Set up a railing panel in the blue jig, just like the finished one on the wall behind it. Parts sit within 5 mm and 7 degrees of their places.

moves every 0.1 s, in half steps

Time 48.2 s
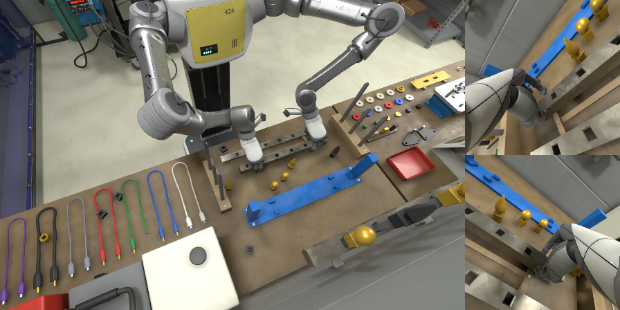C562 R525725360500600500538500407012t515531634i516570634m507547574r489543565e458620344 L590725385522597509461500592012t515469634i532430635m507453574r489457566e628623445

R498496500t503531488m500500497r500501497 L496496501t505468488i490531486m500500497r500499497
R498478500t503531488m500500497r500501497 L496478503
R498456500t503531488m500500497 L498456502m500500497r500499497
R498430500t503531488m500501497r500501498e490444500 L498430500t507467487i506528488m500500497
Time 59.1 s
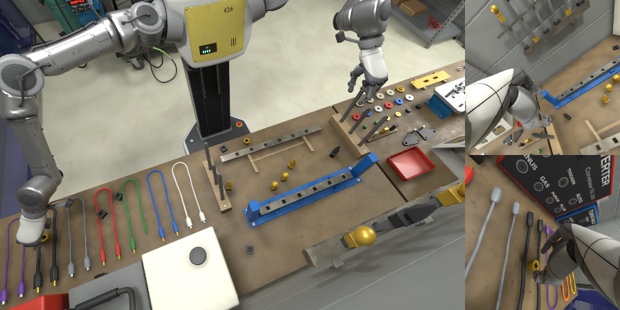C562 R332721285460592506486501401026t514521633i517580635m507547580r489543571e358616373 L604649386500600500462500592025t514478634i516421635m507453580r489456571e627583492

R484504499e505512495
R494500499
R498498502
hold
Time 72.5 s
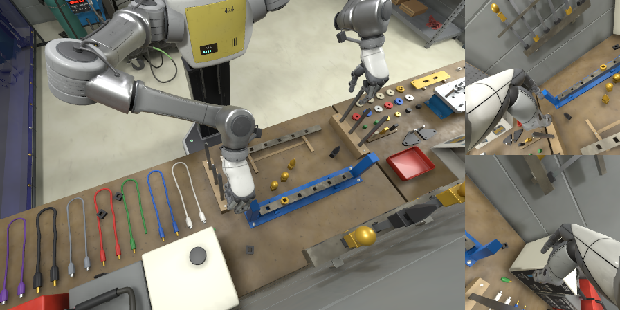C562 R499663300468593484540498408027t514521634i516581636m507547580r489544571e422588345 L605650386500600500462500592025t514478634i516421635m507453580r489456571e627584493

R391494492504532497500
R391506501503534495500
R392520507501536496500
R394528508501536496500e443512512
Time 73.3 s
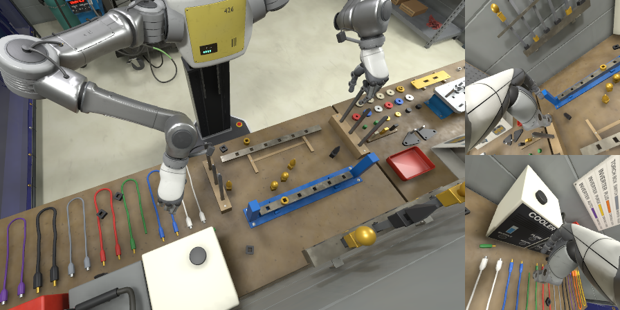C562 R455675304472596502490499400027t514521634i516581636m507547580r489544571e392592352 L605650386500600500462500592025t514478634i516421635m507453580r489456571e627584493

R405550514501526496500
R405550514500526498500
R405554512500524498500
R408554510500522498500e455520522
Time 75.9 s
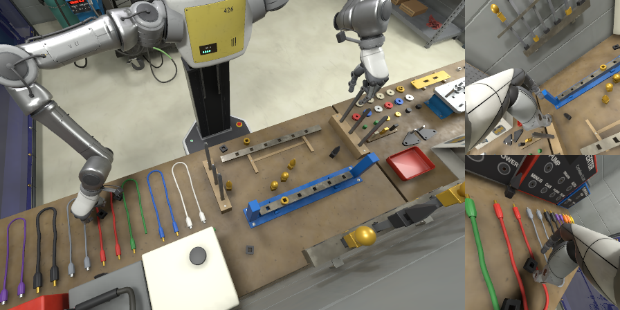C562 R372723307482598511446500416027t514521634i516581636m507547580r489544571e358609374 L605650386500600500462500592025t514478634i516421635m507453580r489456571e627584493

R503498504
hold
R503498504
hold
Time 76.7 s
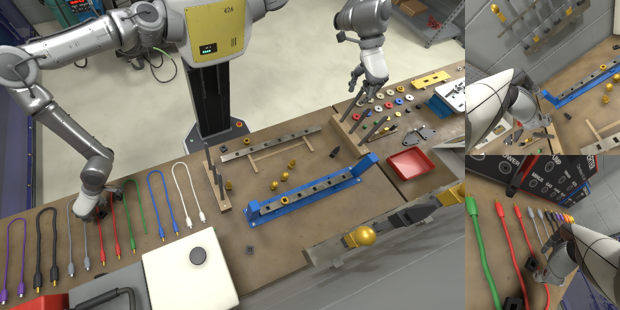C562 R372724307482598512446500416027t514521634i516581636m507547580r489544571e358610373 L605650386500600500462500592025t514478634i516421635m507453580r489456571e627584493

R497526505
R497526505
R495524505
R497518505t500503500i500497500
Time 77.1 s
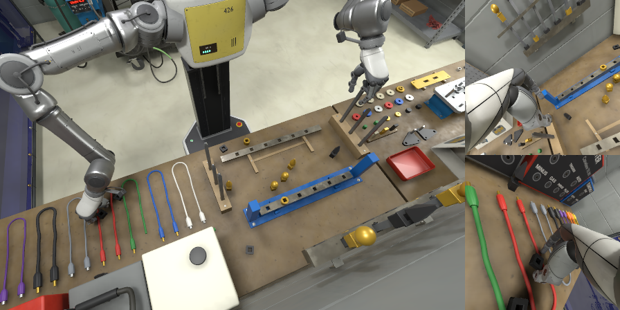C562 R372730308482598512446500416027t514521634i516581636m507547580r489544571e359613372 L605650386500600500462500592025t514478634i516421635m507453580r489456571e627584493

R499512504t501506500i500493500
R499508504t501509500i500490500
R498504502t502511500i500489499
Rt501509500
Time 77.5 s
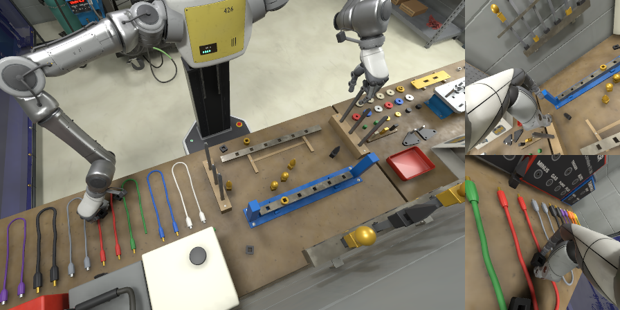C562 R371732308482598511446500416013t515530635i516572636m507547580r489544571e360615371 L605650386500600500462500592025t514478634i516421635m507453580r489456571e627584493

Rt500502499
R500500502t500506498i501491498m500500498r500500498
Rt500510496i502486496m500500496r500500497
Rt501511497r500500497
Rt501512497i502487496m500500497r500500497
Rt501512497m500500497r500500497
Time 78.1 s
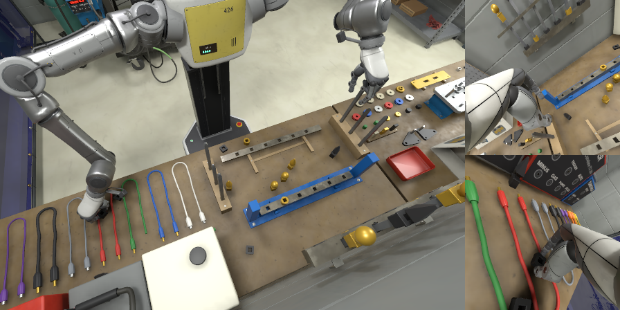C562 R371733308482598511446500416012t515529634i516570635m507547576r489544568e360615371 L605650386500600500462500592025t514478634i516421635m507453580r489456571e627584493

Rt501513497i502488497m500500497r500500497
Rt501513497m500500497r500500497
R500496502t501513497m500500497r500501497
R502478502t501512497m500500497r500501497
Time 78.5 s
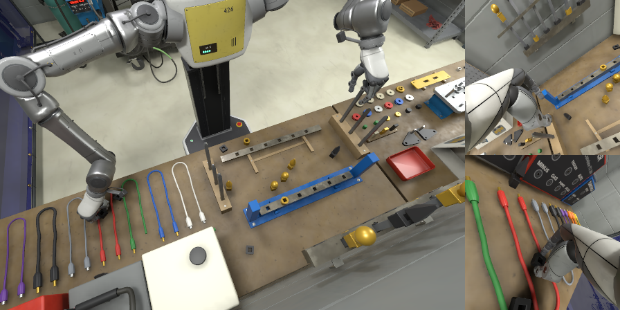C562 R371732308482598511446500416012t515530634i516570635m507547572r489544564e360615371 L605650386500600500462500592025t514478634i516421635m507453580r489456571e627584493

R508458501t501512497i502487497m500500497
R526438500500498498500t501512497m500501497r500501498
R547428500t501512497e503464504
R564422497500498500500t500512497m500502499r500501499
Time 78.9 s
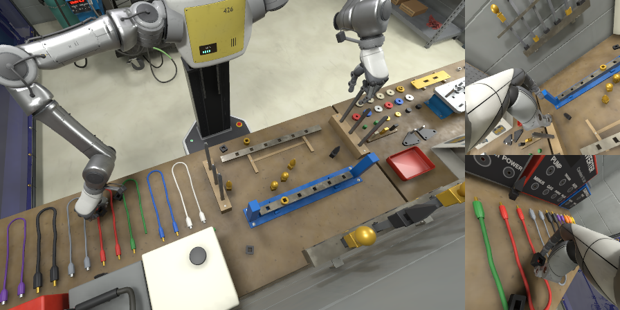C562 R377721308483598511447500415013t515530634i517570636m507548568r489545561e358608374 L604649386500600500462500592025t514478634i516421635m507453580r489456571e627584493

R574422495500498502500t500512497r500501499
R581426496500496502500t500512497
R584428496502496500500t500512497
R588430495502496500500t500512497
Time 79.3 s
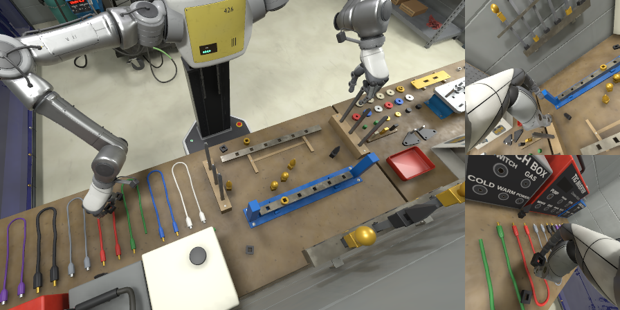C562 R394705306482598510449500414013t515530634i517570636m507549568r489546560e361603372 L605650386500600500462500592025t514478634i516421635m507453580r489456571e627584493

R589434497t501512497e535478470
R591436496500496500500t501512497e541478467
R592438494500494500500t501512497e546482464
R593442496502494502500t501512497e552482461
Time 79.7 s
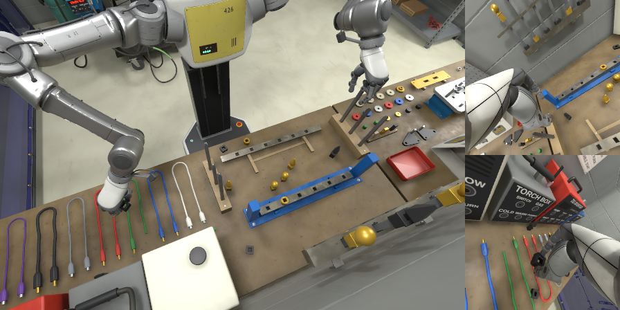C562 R413691305482598509452500412013t515530634i517570636m507549568r489546560e368599366 L605650386500600500462500592025t514478634i516421635m507453580r489456571e627584493

R595444496502494502500t501512497
R595448498500492500500t501512497
R597450497500492500500t501512497
R599452497500492500500e570480461
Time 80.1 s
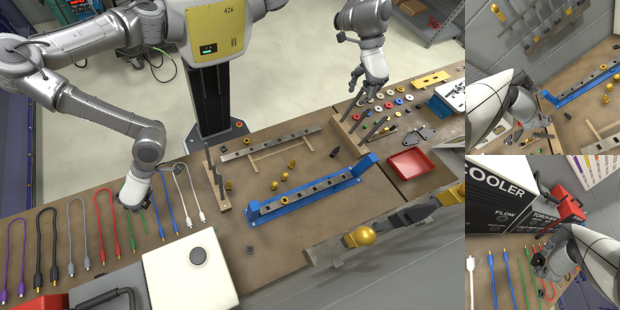C562 R435680303481598509457500410013t515530634i517570636m507549568r489546560e380595358 L605650386500600500462500592025t514478634i516421635m507453580r489456571e627584493

R599456497500492500500e575482463
R601460499500490500500e575482467
R603466498500490500500
R603468498500490498500
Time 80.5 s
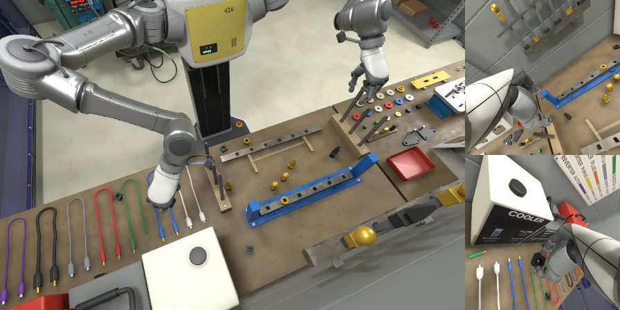C562 R457671302480598508463500407013t515530634i517570636m507549568r489546560e396591351 L605650386500600500462500592025t514478634i516421635m507453580r489456571e627584493

R604474500500488498500
R606480502500486500500e589494476
R606486502500486500500e592496480
R606492502500484498500e586506483
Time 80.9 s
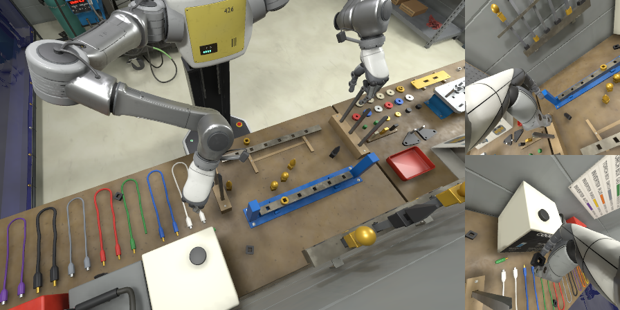C562 R480667302479598506472500404013t515530634i517570636m507549568r489546560e414590346 L605650386500600500462500592025t514478634i516421635m507453580r489456571e627584493

R606496502500484498500e589510487
R604504504498482498500e592514490
R605512506498482498500
R603522507500480498500
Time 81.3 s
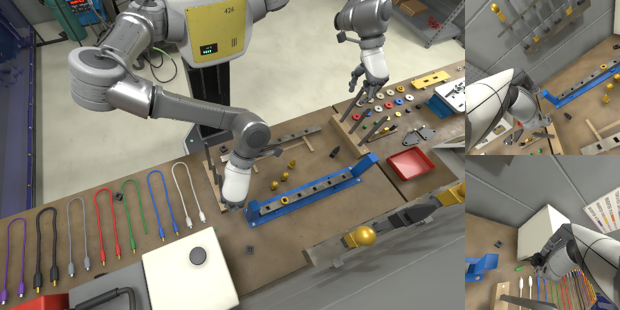C562 R504668302479598503485500401013t515530634i517570636m507549568r489546560e434592344 L605650386500600500462500592025t514478634i516421635m507453580r489456571e627584493

R599532507500478498500
R593542508498476498500e579540500
R587552511498476498500e574544503
R578566515500474498500e562554504
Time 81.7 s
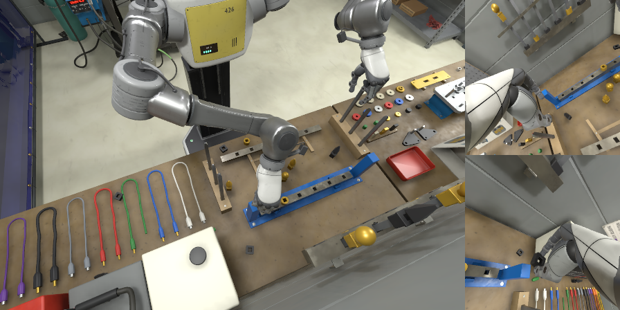C562 R524676303478598501500500400013t515530634i517570636m507549568r489546560e451600344 L605650386500600500462500592025t514478634i516421635m507453580r489456571e627584493

R566580517500472498500e549560504
R546592518497472496500e537564502
R528598520497472496500e522564500
R510598521499476496500
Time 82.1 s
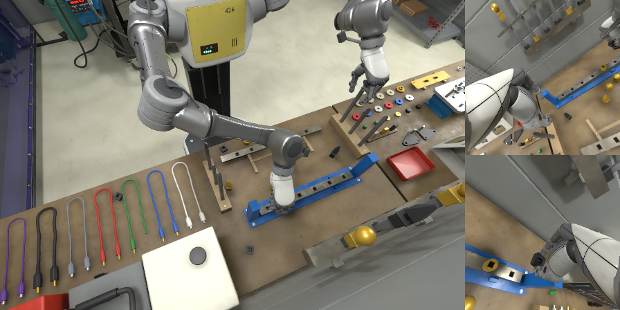C562 R538697307479598496522500403013t515530634i517570636m507549568r489546560e459612344 L605650386500600500462500592025t514478634i516421635m507453580r489456571e627584493

R496592521500478498500
R487578518500482498500
R482564515500488498500
R482546511500492498500e487530498
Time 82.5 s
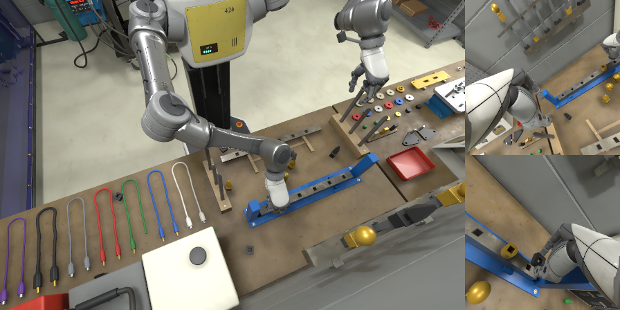C562 R537714311480598493535500406013t515530634i517570636m507549568r489546560e458624344 L605650386500600500462500592025t514478634i516421635m507453580r489456571e627583493

R485530507500494498500e494516499
R490516504
R494504503
hold
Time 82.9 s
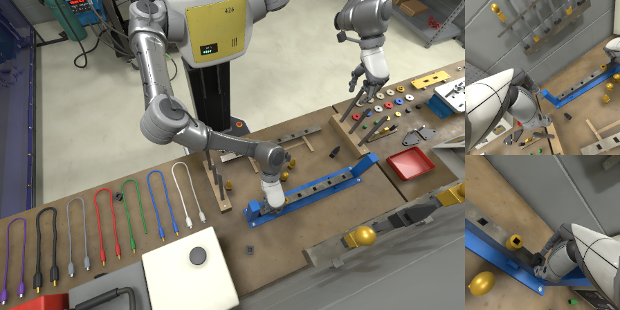C562 R536719311481598492537500407013t515530634i517570636m507549568r489546560e456626343 L605650386500600500462500592025t514478634i516421635m507453580r489456571e627584493

hold
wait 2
R496496501
R494496499
hold
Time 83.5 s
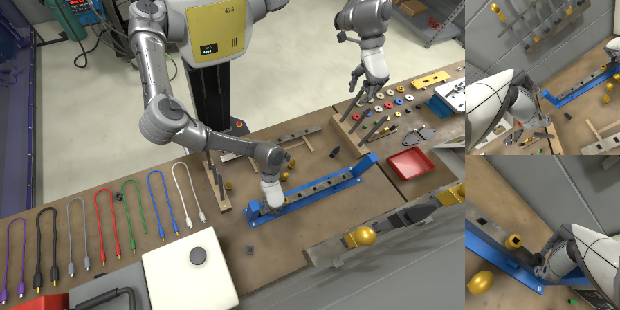C562 R535718311481598492537500407013t515530634i517570636m507549568r489546560e456625343 L605650386500600500462500592025t514478634i516421635m507453580r489456571e627584493

hold
hold
R498500502498500500500
R496500503496500499500
R496502501495500497500
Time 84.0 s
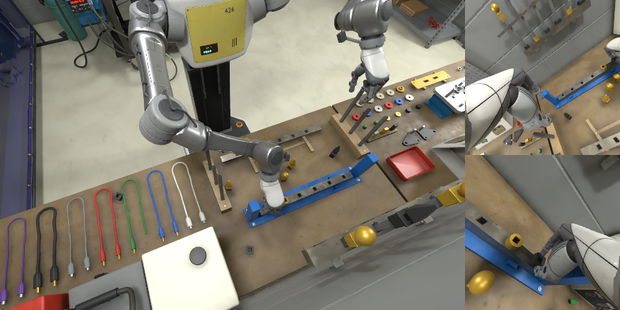C562 R535719311481598490537498407013t515530634i517570636m507549568r489546560e456626343 L605650386500600500462500592025t514478634i516421635m507453580r489456571e627584493

R496502499495500497500
R496506501496500499500
R496508501
R498510500
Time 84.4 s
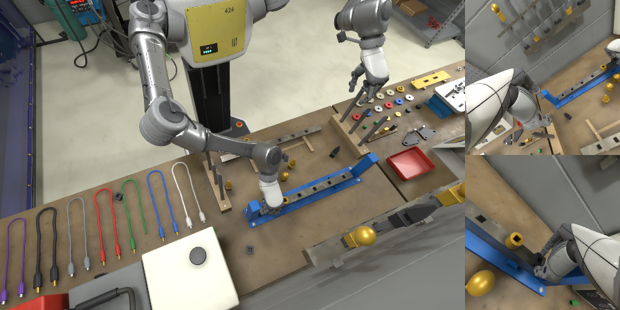C562 R535721311482598488537496407013t515530634i517570636m507549568r489546560e455628343 L605650386500600500462500592025t514478634i516421635m507453580r489456571e627584493

R498506500
R498502502
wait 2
Rt501506499i500493498
Rt500499500i500499500
Ri500501500
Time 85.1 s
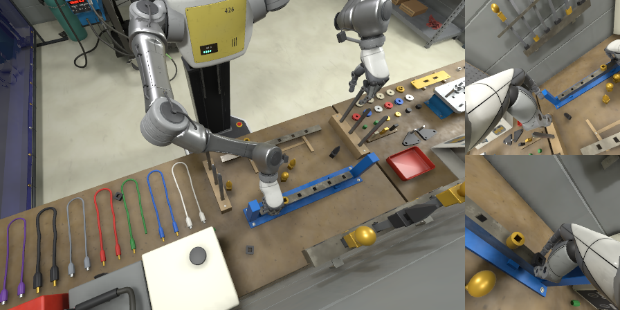C562 R535721311482598488537496407015t515529634i516571636m507549568r489546560e456629343 L605650386500600500462500592025t514478634i516421635m507453580r489456571e627584493

hold
Rt500499500i500501500
Ri500501500
Rt499495500i500505500r500500501
Rt499494500i500507499m500499505r500498505
Rt499496500i500505499m500499506r500497507
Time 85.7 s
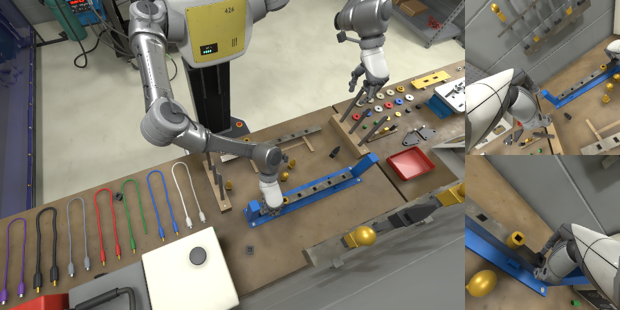C562 R535722311482598488537496407022t514524634i517576636m507549569r489546562e456629343 L605650386500600500462500592025t514478634i516421635m507453580r489456571e627584493

Rt500499500m500500506r500497507
Rt500501500m500500506r500499506
Ri500499500m500499505r500500504
R498486502m500499505
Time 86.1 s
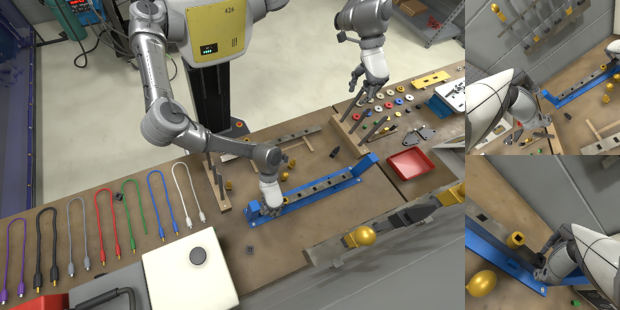C562 R535722311482598488537496407023t514524634i517578635m507548577r489543570e456629343 L605650386500600500462500592025t514478634i516421635m507453580r489456571e627584493

R503466506m500500502r500500501
R503442508m500500502e502462498
R501418506500502500500e499444496
R496402501500504498500t500497500i500503500e487432496
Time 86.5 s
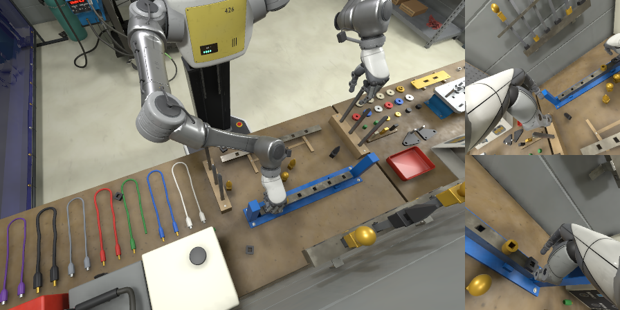C562 R536710312482598488537495407022t514524634i517578635m507547580r489543571e455620343 L605650386500600500462500592025t514478634i516421635m507453580r489456571e627584493

R483396497502506498500e481430497
R470396489502508500500
R458396483502510500500
R450402480504510497500
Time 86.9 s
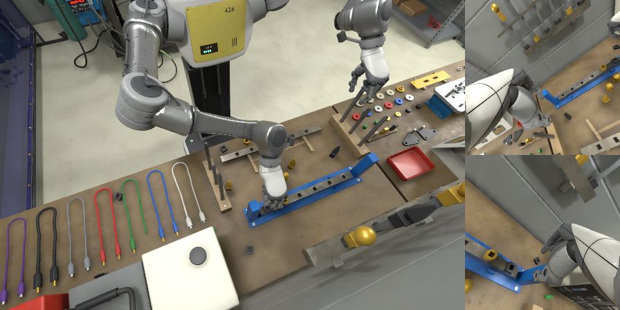C562 R531688310483598489532495405026t514521634i517580635m507547581r489543571e447605342 L605650386500600500462500592025t514478634i516421635m507453580r489456571e627583493

R442406480504512497500e444438504
R431414477502514498500e440444506
R423422477502514498500e434454507
R413434477504516497500e429458510
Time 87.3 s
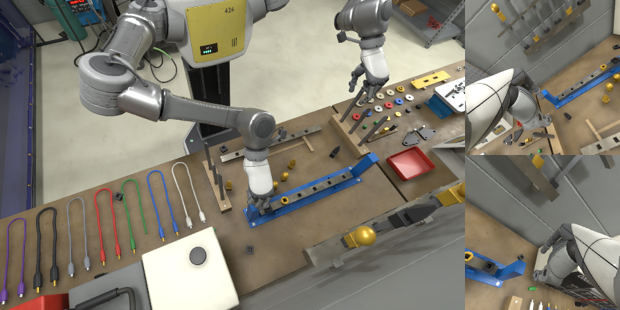C562 R519671306485599492524495403027t514521634i517581635m507547581r489543571e432593343 L605650386500600500462500592025t514478634i516421635m507453580r489456571e627584493

R404446476503518495500
R397462477503520495500
R391482482503520495500
R390506489503518495500e420500516
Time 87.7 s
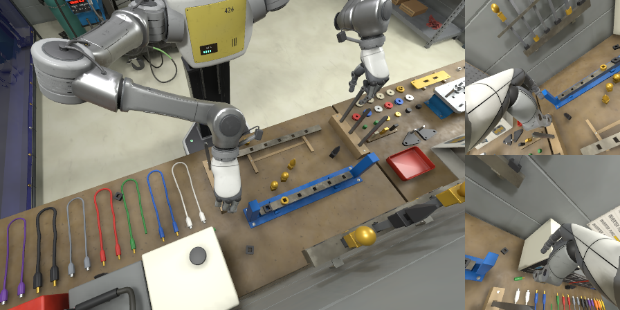C562 R496661301489599496509497400027t514521634i517581635m507547581r489543571e413589346 L605650386500600500462500592025t514478634i516421635m507453580r489456571e627584493

R391526494501518496500
R396538500501518496500
R401550505502516498500
R404556508502514498500
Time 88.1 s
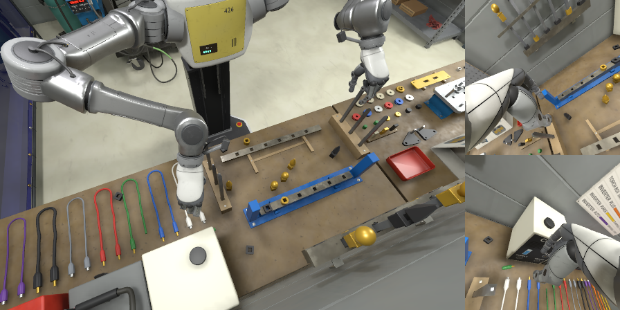C562 R474669300492600498496498400027t514521634i517581635m507547581r489543571e395592351 L605650386500600500462500592025t514478634i516421635m507453580r489456571e627584493

R407560514502514498500e439526521
R409560516501512496500e441524524
R412560517501512496500e440524527
R410560522502510498500
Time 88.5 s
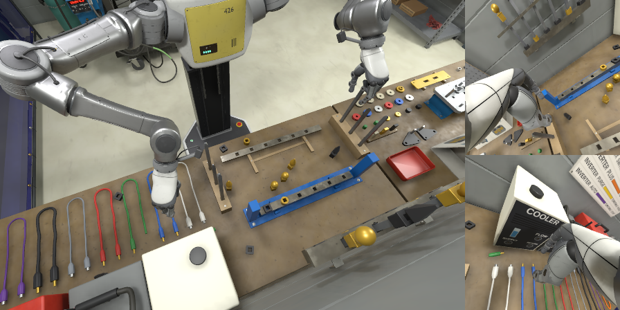C562 R456681303494600499488499401027t514521634i517581635m507547581r489543571e381598357 L605650386500600500462500592025t514478634i516421635m507453580r489456571e627584493

R410560522500510498500
R413558523500510498500
R411558526500508498500
R409556528499508496500
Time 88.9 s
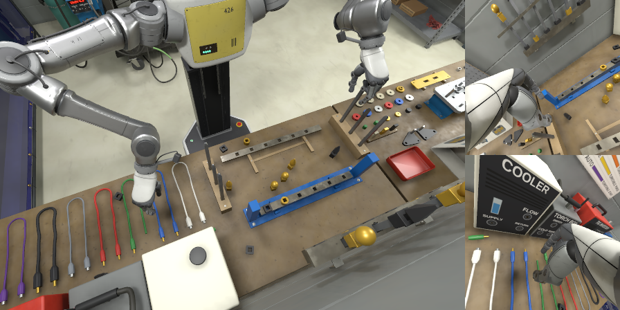C562 R435696309496600500480499402027t514521634i517581635m507547581r489543571e368604365 L605650386500600500462500592025t514478634i516421635m507453580r489456571e627584493

R409554528499508496500
R410552530500508498500e458510540
R408550530500508498500e464504539
R408548532502506498500
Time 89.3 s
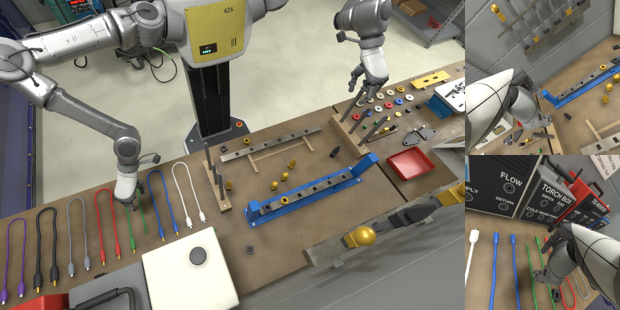C562 R418706314498600500474499403027t514521634i517581635m507547581r489543571e358606374 L605650386500600500462500592025t514478634i516421635m507453580r489456571e627584493

R408546532502506498500
R408542532500506498500
R412536531500506498500
R424530529
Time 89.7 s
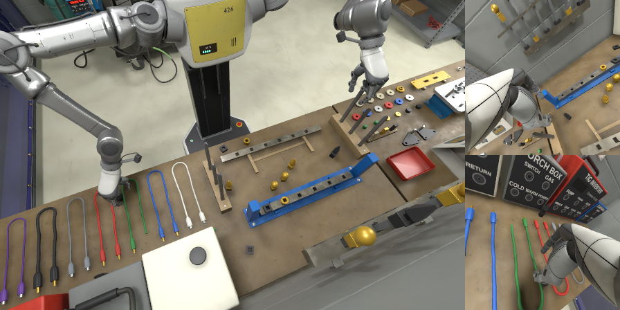C562 R395717322499600500470500405027t514521634i517581635m507547581r489543571e351606384 L605650386500600500462500592025t514478634i516421635m507453580r489456571e627584493

R437526525500504498500
R450518519
R466510514
R479506510
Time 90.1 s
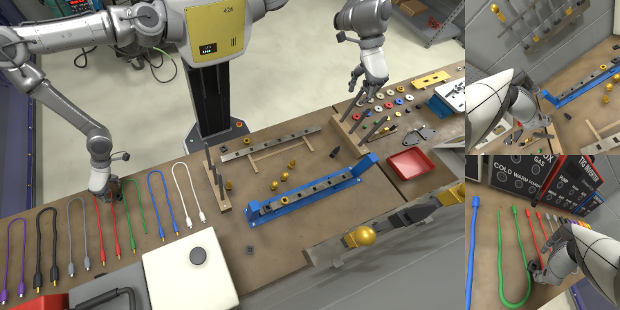C562 R384722326500600500468500405027t514521634i517581635m507547581r489543571e348605389 L605650386500600500462500592025t514478634i516421635m507453580r489456571e627584493

R489502506
hold
R500498502
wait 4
R502498502
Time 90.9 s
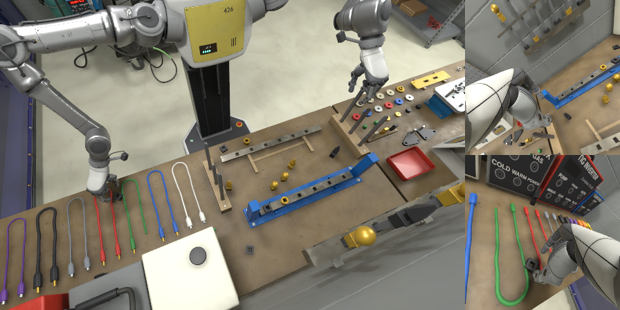C562 R383723326500600500468500405027t514521634i517581635m507547581r489543571e348605389 L605650386500600500462500592025t514478634i516421635m507453580r489456571e627584493

hold
R503498504
hold
R500498502
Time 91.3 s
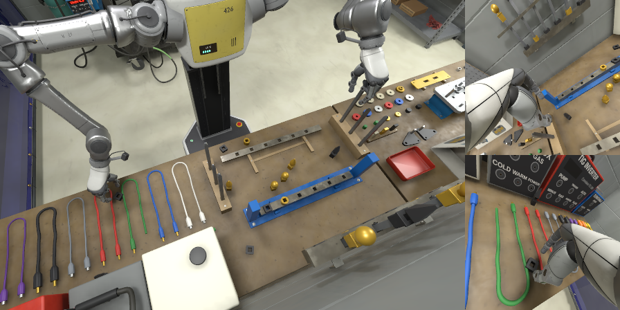C562 R383723326500600500468500405027t514521634i517581635m507547581r489543571e348605389 L605650386500600500462500592025t514478634i516421635m507453580r489456571e627584493

R500500502
R502508502
R503520504
R501526504
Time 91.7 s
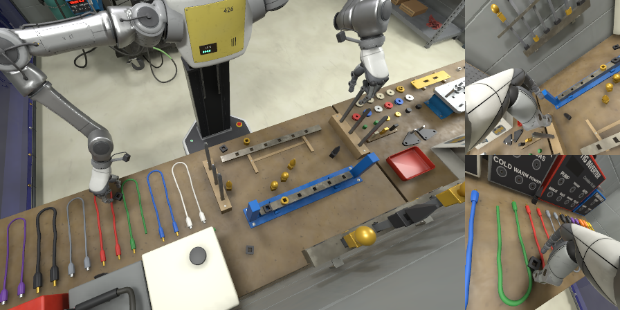C562 R384726327500600500468500405027t514521634i517581635m507547581r489543571e348607388 L605650386500600500462500592025t514478634i516421635m507453580r489456571e627584493

R500528502
R500524502
R500520502t500502500e507512484
R500514502t501505500i500496500e509508484
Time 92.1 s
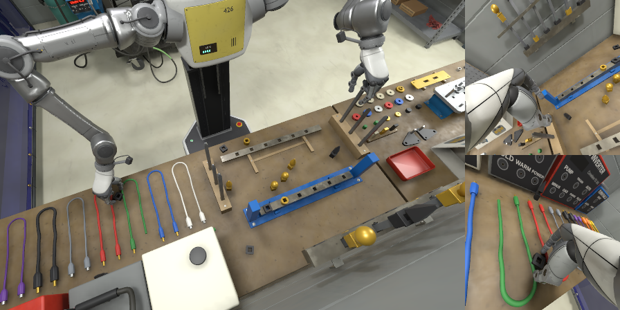C562 R383731326500600500468500405026t514522634i517580635m507547581r489543571e350611385 L605649386500600500462500592025t514478634i516421635m507453580r489456571e627584493

R500510502t501509500i499492500
R500504502t502510500i500490500
Rt501510500i500489500
R500498502t500501500i501497500m500500499
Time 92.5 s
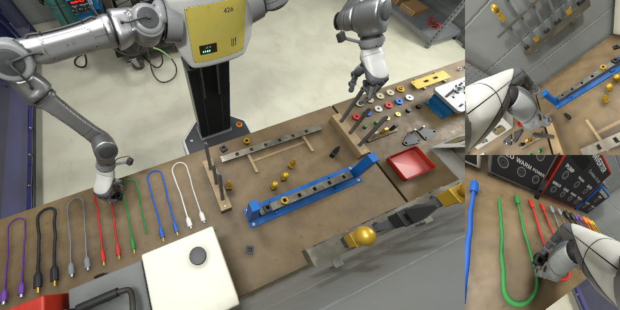C562 R383732326500600500468500405013t515530634i516572636m507547580r489543571e350611384 L605650386500600500462500592025t514478634i516421635m507453580r489456571e627584493

Rt500505498i501494498m500500497r500501498
R500500502t501510497i502490497m500500496r500500497
R500500502t501511497r500500497
Rt501512497i501489497m500500497r500500497
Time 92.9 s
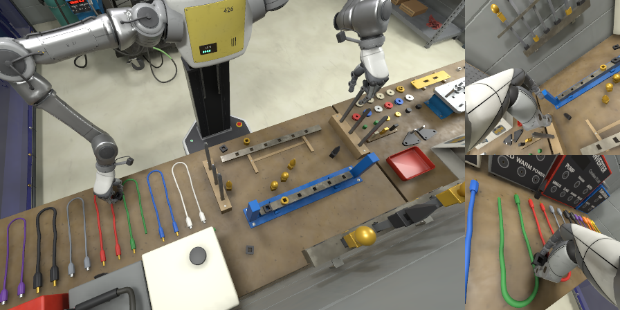C562 R384733326500600500468500405012t515531634i517571635m507547577r489543568e350611383 L605650386500600500462500592025t514478634i516421635m507453580r489456571e627584493

Rt501512497m500500497r500500497
Rt501511497m500500497r500500497
Rt501511497m500500497r500501497
R500494502
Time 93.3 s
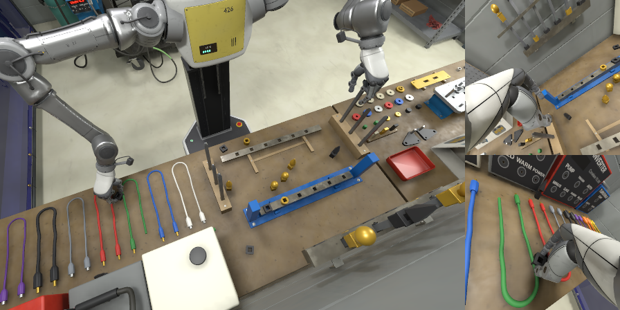C562 R384733326500600500468500405012t515531634i517571635m507547573r489544564e350611383 L605650386500600500462500592025t514478634i516421635m507453580r489456571e627584493

R502478502t501511497m500500497r500501497
R506456501
R520434499t501511497m500500497r500501498
R538422495500498500500
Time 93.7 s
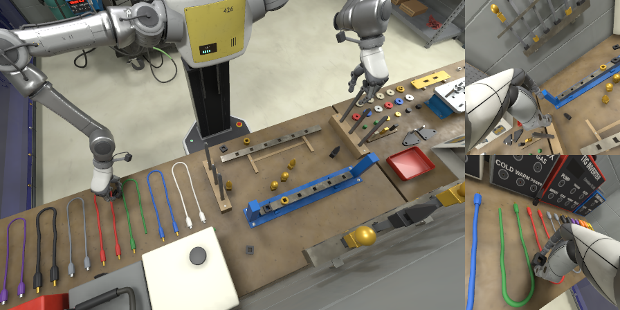C562 R387722326500600500468500405012t515531634i516571635m507547570r489545561e349607387 L604650386500600500462500592025t514478634i516421635m507453580r489456571e627584493

R557422492t501511497m500501498r500501499
R571426488500498500500
R579432486500496502500t501511497
R585436485t501511497
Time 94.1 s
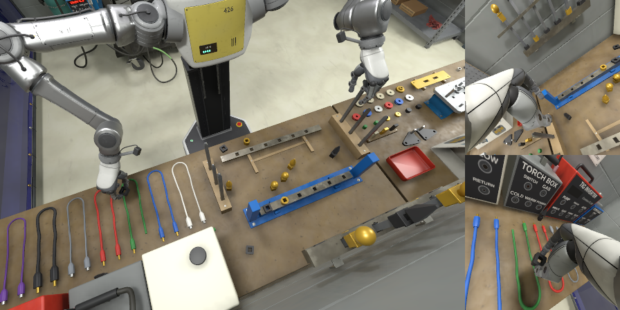C562 R402706323500600500470500405012t515531634i516571635m507548568r489546561e350602387 L605650386500600500462500592025t514478634i516421635m507453580r489456571e627584493

R587442485500496500500t501511497
R589446485500494500500t501511497e531494456
R590446482500494500500t501511497e542492448
R592448482500494500500t501511497
